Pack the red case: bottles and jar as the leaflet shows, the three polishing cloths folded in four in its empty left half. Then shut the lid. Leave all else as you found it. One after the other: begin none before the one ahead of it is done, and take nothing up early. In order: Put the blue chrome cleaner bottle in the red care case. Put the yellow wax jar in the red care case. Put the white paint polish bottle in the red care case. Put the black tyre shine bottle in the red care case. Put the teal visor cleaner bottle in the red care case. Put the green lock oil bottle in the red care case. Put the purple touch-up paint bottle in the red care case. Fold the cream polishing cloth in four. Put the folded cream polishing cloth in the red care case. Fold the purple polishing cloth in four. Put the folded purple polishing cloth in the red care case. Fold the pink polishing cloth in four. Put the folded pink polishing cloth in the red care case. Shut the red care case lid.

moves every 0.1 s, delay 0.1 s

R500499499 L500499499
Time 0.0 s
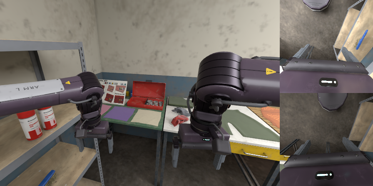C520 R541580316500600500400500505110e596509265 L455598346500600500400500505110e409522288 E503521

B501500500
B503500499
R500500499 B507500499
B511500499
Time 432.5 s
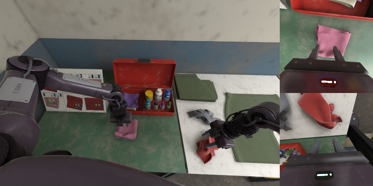C551 R582657299475597501497500400044e627556238 L474676328500600499600500496047e415562319 E517552

L498513499501500500494
L498516499
L499515499
L499512500
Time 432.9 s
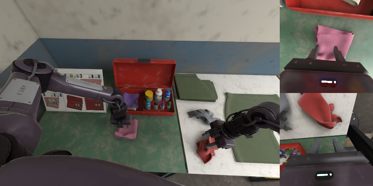C551 R582657299475597501497500400044e627556238 L473682328500600500600500496050e416565319 E517552

L499509499
L499506499
L500505499
L500504499
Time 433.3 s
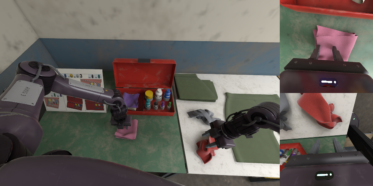C551 R582657299475597501497500400044e627556238 L473686328500600500600500496041e417567319 E517552

L500503499
hold
L499503499
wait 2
L500503499500500499492
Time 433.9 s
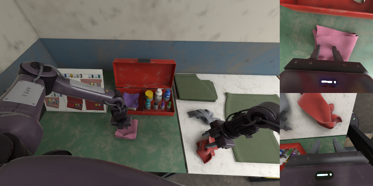C551 R582657299475597501497500400044e627556239 L473686329499600500600501496042e418568320 E517552

hold
hold
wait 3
L499503499500500499490
hold
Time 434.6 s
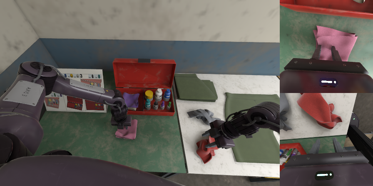C551 R582657299475597501497500400044e627556239 L473686329499600500600501496034e418568320 E517552

L500503499500499499492
hold
L500503499500500499491
hold
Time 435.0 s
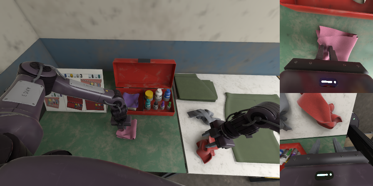C551 R582657299475597501497500400044e627556239 L473686329499600501600501497018e418568320 E517552

L501503499500500499495
hold
hold
hold
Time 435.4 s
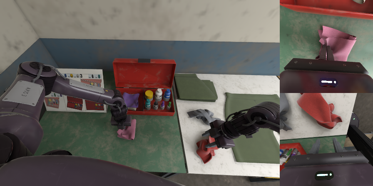C551 R582657299475597501497500400044e627556239 L473686329500600501600500497002e418568320 E517552

hold
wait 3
L500498498
L500493498
L501487499
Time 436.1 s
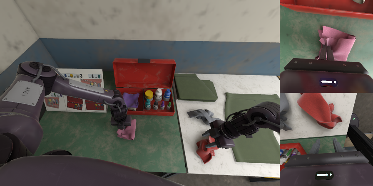C551 R582657299475597501497500400044e627556239 L473686329500600501600500497002e417567320 E517552

L501483499
L500482499e499489502
L501482499499500500500
L501482500
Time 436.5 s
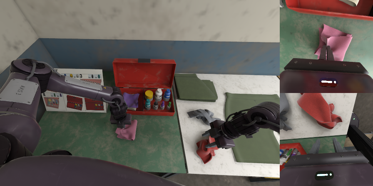C551 R582657299475597501497500400044e627556238 L474680328500600501600500497002e415564319 E517552

L501484500
L501487499
L500490499
L500494499
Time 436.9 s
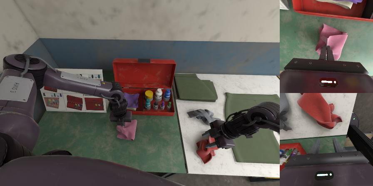C551 R582657299475597501497500400044e627556238 L475673328500600500600500497002e414561319 E517552

L500498499
hold
hold
hold
L499503499
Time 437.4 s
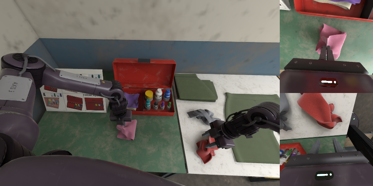C551 R582657299475597501497500400044e627556238 L475671328500600500600500497002e414560319 E517552

L499508499
L500512499
L500515499
L499517499
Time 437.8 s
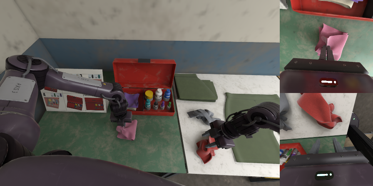C551 R582657299475597501497500400044e627556238 L475676328500600499600500497002e415562319 E517552

L499516499
L499513498501501500500
L499509499501501500515
L499505499500500500512
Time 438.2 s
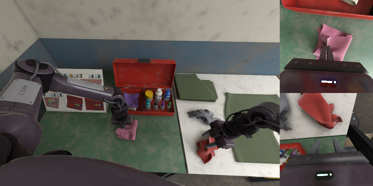C551 R582657299475597501497500400044e627556238 L475682328500600500600500496002e417565319 E517552

hold
hold
L499499499
hold
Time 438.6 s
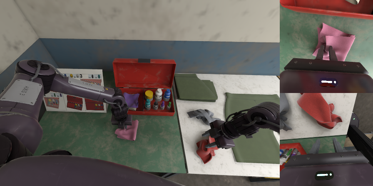C551 R582657299475597501497500400044e627556238 L475683328500600500600500496014e417566320 E517552

L499499499500500500516
hold
hold
hold
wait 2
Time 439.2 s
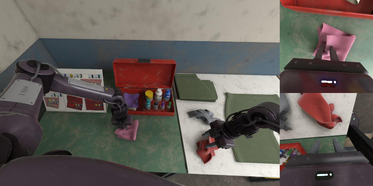C551 R582657299475597501497500400044e627556238 L474683328500600500600500496030e417566319 E517552

L499500499
L496500499
L492500499
L487501499
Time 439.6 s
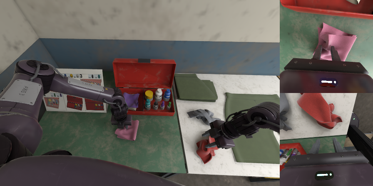C551 R582657299475597501497500400044e627556238 L474683328500600500600500496030e417566319 E517552

L484501498
L486501498
L490500499500500499505
L495496499
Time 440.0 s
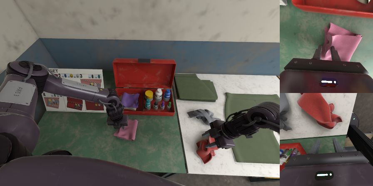C551 R582657299475597501497500400044e627556238 L468684328500600500600500496030e413565317 E517552

L498491499500500500514
L503486500e502492503
L507485500500500500508
L508488500
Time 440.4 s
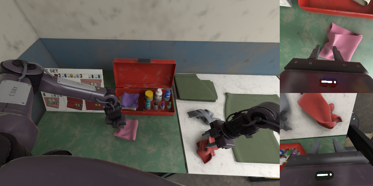C551 R582657299475597501497500400044e627556238 L468680328501600500600499496044e411563317 E517552

L507492500
L504495500
L501498500
hold
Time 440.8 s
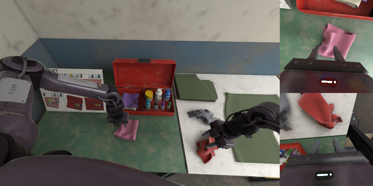C551 R582657299475597501497500400044e627556238 L470677328501600500600499496048e412562318 E517552

hold
hold
L500506501501500498503
L500512502501500496495
L499514502500500496500
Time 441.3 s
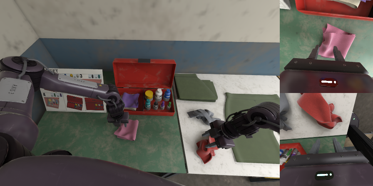C551 R582657299475597501497500400044e627556238 L471678329502600500600498496048e411562318 E517552

L499514502500500496500
L499513501500500497505
L500511499
L501507498
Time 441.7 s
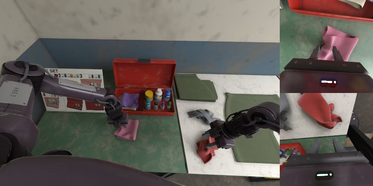C551 R582657299475597501497500400044e627556238 L471684330507600500600493496043e411565316 E517552

L500505499
L500505499
L500504499
L500504499
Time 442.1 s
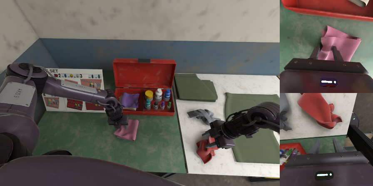C551 R582657299475597501497500400044e627556238 L471687330507600500600493496043e412567317 E517552

hold
hold
hold
L500503499500500499497
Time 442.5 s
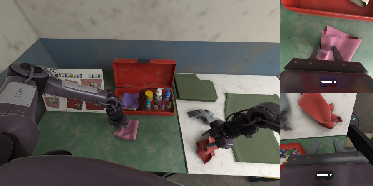C551 R582657299475597501497500400044e627556239 L471687330507600500600493496043e412567317 E517552

L500503499500500498504
hold
L500504499501500498490
hold
L500503499500500498496
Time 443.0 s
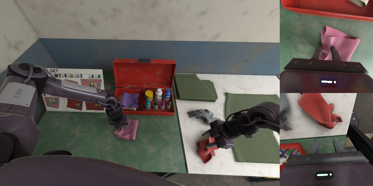C551 R582657299475597501497500400044e627556239 L471687330508600500600492496034e412567317 E517552

hold
L500503499500500498496
hold
L500503499500499499496
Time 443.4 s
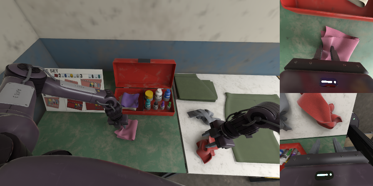C551 R582657299475597501497500400044e627556239 L471687330510600500599490496027e411567316 E517552

hold
L499504498500500499497
hold
hold
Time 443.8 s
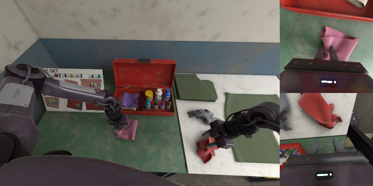C551 R582657299475597501497500400044e627556239 L472687330511599500599489496021e410567316 E517552

hold
L499504498500500500496
L499504498500500500493
hold
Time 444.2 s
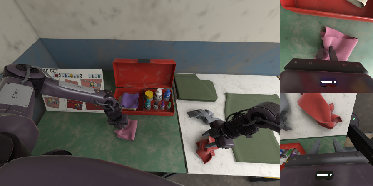C551 R582657299475597501497500400044e627556239 L472687330511599500599489496019e410567316 E517552

L499504498500500499494
hold
L499504498500500500495
hold
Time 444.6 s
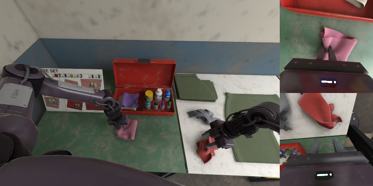C551 R582657299475597501497500400044e627556239 L472687330512599500599488496013e410567316 E517552

L499504498500500500494
L499504498500500500494
L499503498500500500495
L499503498500500501495
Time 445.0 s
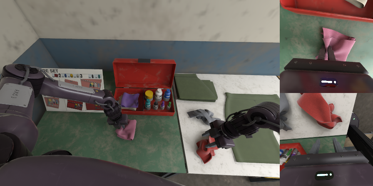C551 R582657299475597501497500400044e627556239 L472687330512599500599488496009e410567316 E517552

hold
L499503498500500500500
hold
hold
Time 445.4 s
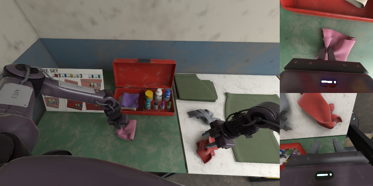C551 R582657299475597501497500400044e627556239 L472687330512599500599488496008e410567316 E517552

hold
hold
L499498498500500501500
L500492498
L501486499500500502500
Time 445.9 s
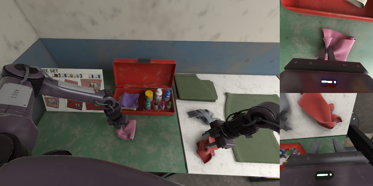C551 R582657299475597501497500400044e627556238 L472686330511599500599489496007e410566316 E517552

L502482499500500503500
L503481498500500503500e505491505
L503482499501500503500e507490506
L503482499500500503500
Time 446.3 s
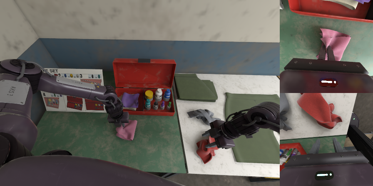C551 R582657299475597501497500400044e627556238 L473678329508600500600492496006e410563316 E517552

L504482499500500504500
L505482499500500504500
L505483499500500503500
L503486499500500503500
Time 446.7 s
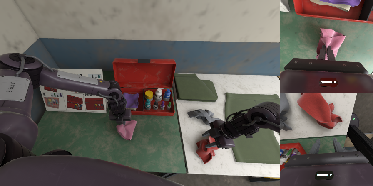C551 R582657299475597501497500400044e627556238 L475671329502600500600498496006e412560318 E517552

L502490499
L501495499
hold
hold
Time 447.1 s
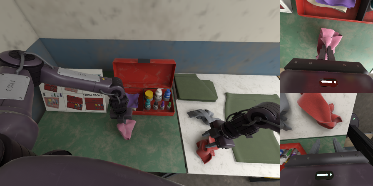C551 R582657299475597501497500400044e627556238 L476667329500600500600500496006e414558319 E517552

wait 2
L498502499
L497505499500500499500
L495509499500500497500
L493512499500500496500
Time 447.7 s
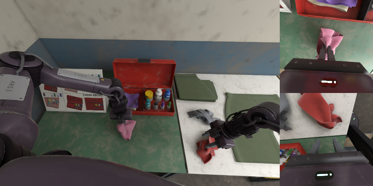C551 R582657299475597501497500400044e627556238 L475669329501600500600499496006e413558319 E517552

L492513500500500496500
L493513500500500495500
L494513500500500495500
L495513499500500496500
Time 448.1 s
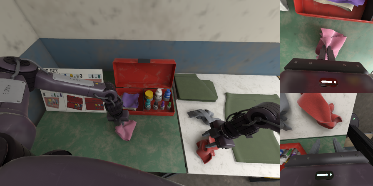C551 R582657299475597501497500400044e627556238 L472675330508600500600492496006e409561316 E517552

L497513499500500496500
L498514499500500496500
L499515499500500496500
L500514499500500496500
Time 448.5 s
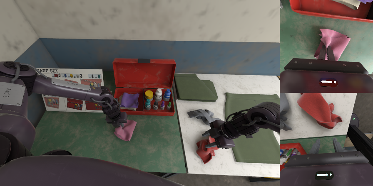C551 R582657299475597501497500400044e627556238 L471682330514599499599486496006e406563314 E517552

L500511499500500497500
L499508499
hold
L500501499
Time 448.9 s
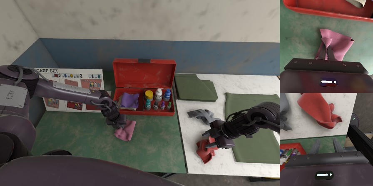C551 R582657299475597501497500400044e627556238 L471686330517599499598483496006e406566314 E517552

hold
hold
L500500499500500498507
L500499499500500496515
L501499499500500496500
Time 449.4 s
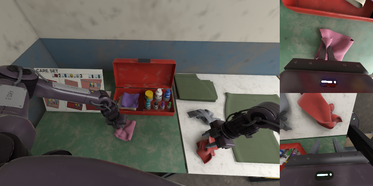C551 R582657299475597501497500400044e627556238 L471686330519598499598481496006e406566313 E517552

L503499499500500497524
L504498499
L504498499500500500517
L504499499500500501500
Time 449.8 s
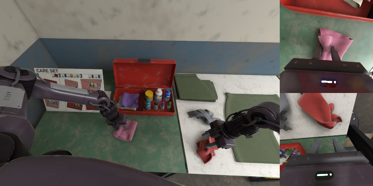C551 R582657299475597501497500400044e627556238 L473685329522598499597478496037e405566312 E517552

L504499499500500502500
L504499499501500504500
L504500499501500506500e516500510
L503501499500500507500e518500511
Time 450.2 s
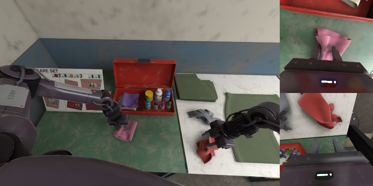C551 R582657299475597501497500400044e627556238 L475685329518598499598482496037e407567314 E517552

L501502500500500507500
L500502499500500506500
L500501499501500505500
L499502499
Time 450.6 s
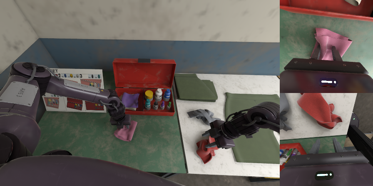C551 R582657299475597501497500400044e627556238 L475686329508600499600492496038e414567318 E517552

L499502499
L499502499
hold
L499503499
hold
